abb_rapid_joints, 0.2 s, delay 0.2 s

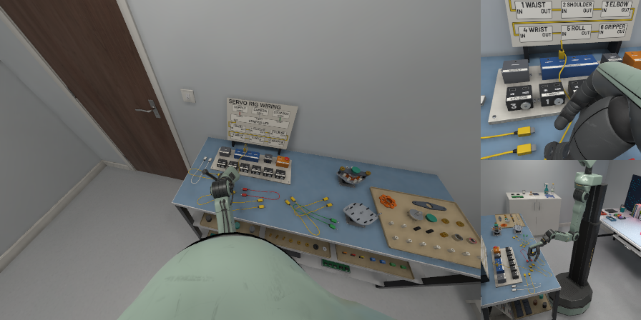R joints -4 -1 117 -14 -71 63, 615 19 113, 40 35 -85, 65 -76 -1, 9, tips 19 36 149, 21 76 150, 8 53 89, -14 48 80. Torso joints 698. Base. Head -8 50. Camera 106 -10 854, 64 -9 -76, -13 -99 0
MoveAbsJ [-3.5,-1.3,117.1,-13.6,-70.9,63.3], vmax, fine, tool0;
g_MoveTo 9.4;
Set_thumb [19.2,35.9,148.6];
Set_index [20.6,76.2,150.4];
Set_middle [7.9,52.6,89.4];
Set_ring [-13.6,48.4,79.7];
Set_torso [697.7];
Set_base [0.0,0.0,0.0];
Set_head [-7.6,49.8];

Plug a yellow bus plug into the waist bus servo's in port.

MoveAbsJ [-17.3,1.2,112.7,-37.6,-84.7,97.9], vmax, fine, tool0;
g_MoveTo 9.5;
Set_thumb [19.4,35.9,148.6];
Set_index [20.1,76.5,150.4];
Set_middle [8.1,52.2,88.9];
Set_ring [-13.6,49.1,79.1];
Set_head [-7.5,49.8];
